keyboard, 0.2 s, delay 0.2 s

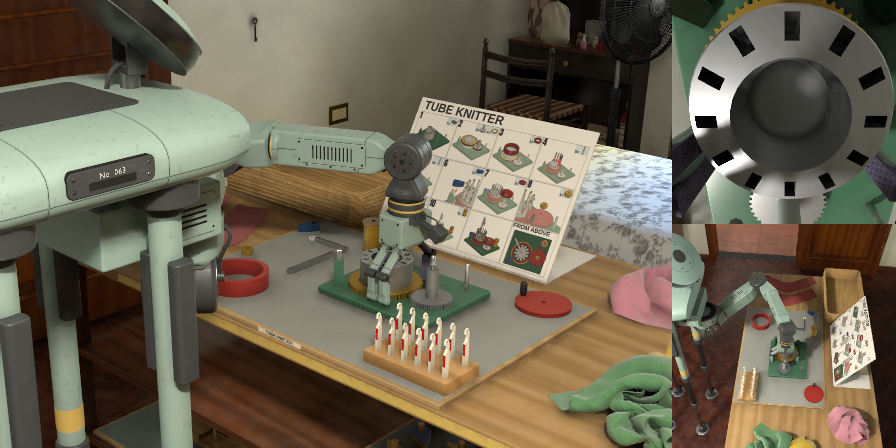R 127 731 1655, 0 100 0, 68 0 73, 120. Base. Camera 763, 0 34 94, 100 -1 0

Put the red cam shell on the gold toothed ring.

> a5 r36 w1
